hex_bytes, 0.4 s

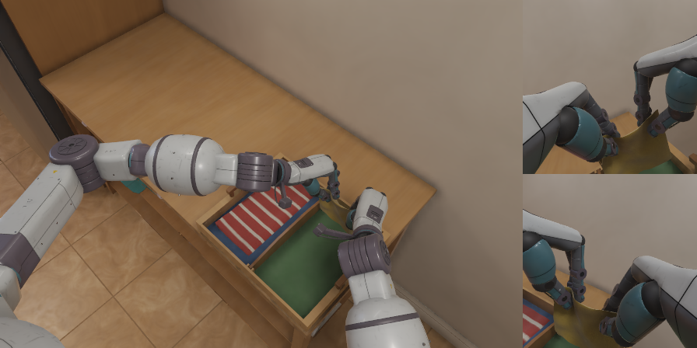R 230 916 548, -5 89 45, 56 -35 75, 0, tips 22 39 153, 29 58 153, 7 60 154. L 171 916 603, 44 90 -3, -74 34 -58, 0, tips 20 -46 155, 32 -63 155, 6 -63 155. Base. Camera 1114, -1 81 59, 100 1 0

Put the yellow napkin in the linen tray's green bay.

7637E095B7487D97AEFFF80080080080080080080080080079C8269698C07F2844FFF7FD83A8198027DD80D8047F380A800800800
